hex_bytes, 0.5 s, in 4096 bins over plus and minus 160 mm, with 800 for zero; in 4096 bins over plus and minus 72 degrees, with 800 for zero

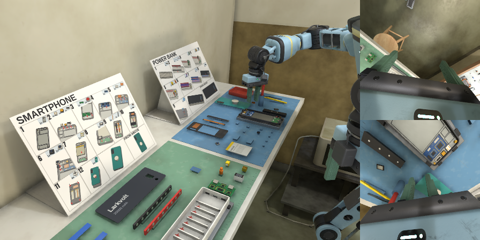R 339 538 1239, -1 100 0, -92 -1 -39, 28. L 317 377 416, 0 100 0, 8 0 -100, 110. Base. Camera 1418, 0 46 89, 100 0 0

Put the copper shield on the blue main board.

70771F7F77FB803609BED800800800800800800000800800800
